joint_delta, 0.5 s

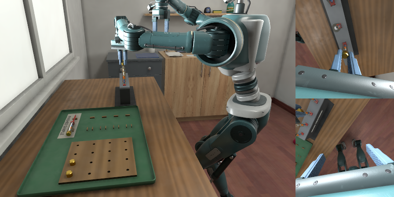R joints 103 10 -68 85 -78 115 -100, 417 -2 331, 0 0 -100, 0 -100 0, 110. L joints 91 25 -81 69 -92 99 -34, 566 148 182, 0 0 -100, 98 20 0, 17. Torso joints 376. Base. Camera -187 1048 442, 51 -77 -38, -84 -55 0

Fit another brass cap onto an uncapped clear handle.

L505499502498503505499514
